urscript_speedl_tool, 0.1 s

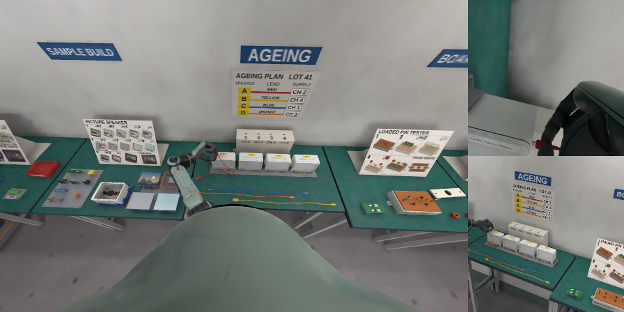R -95 761 559, 93 37 4, 3 -16 99, 0, tips 22 42 128, 25 64 131, 9 54 77, -13 51 68. Base. Camera 1676, 0 81 58, 100 0 0

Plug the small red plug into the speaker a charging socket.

speedl(in_tool([-0.005, 0.006, -0.002, 0.00, 0.00, 0.00]), a=5)
rq_move(254)
set_thumb([0.000, 0.000, 0.000])
set_index([0.000, 0.000, 0.000])
set_middle([0.000, 0.000, 0.000])
set_ring([0.000, 0.000, 0.000])
set_base([0.000, 0.000, 0.00])
